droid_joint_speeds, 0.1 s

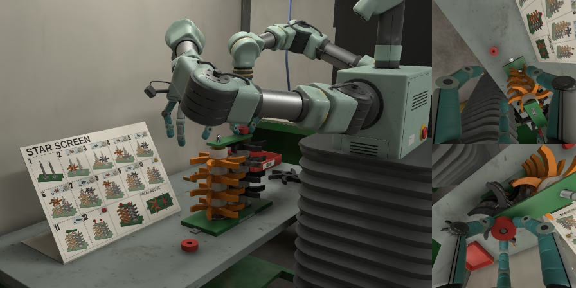R joints 116 -4 -98 90 -93 97 -149, 401 117 1039, 0 0 -100, 87 48 0, 36, tips 0 -26 146, 21 13 146, -23 13 146. L joints 110 71 -84 113 -129 141 -9, 387 389 1069, 0 0 -100, 100 0 0, 85, tips 0 51 147, 44 -25 147, -44 -25 147. Torso joints 330. Base. Camera -348 1233 1331, 59 -77 -25, -80 -61 1

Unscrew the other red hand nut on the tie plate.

[0.00, 0.00, 0.00, 0.00, 0.01, 0.00, -0.03, 0.85, 0.000, 0.000, 0.000, 0.000, 0.000, 0.000, 0.000, 0.000, 0.000, 0.00, 0.00, 0.00, 0.00, 0.00, 0.00, 0.00, 0.40, 0.000, 0.000, 0.000, 0.000, 0.000, 0.000, 0.000, 0.000, 0.000, 0.000, 0.000, 0.000, 0.00]
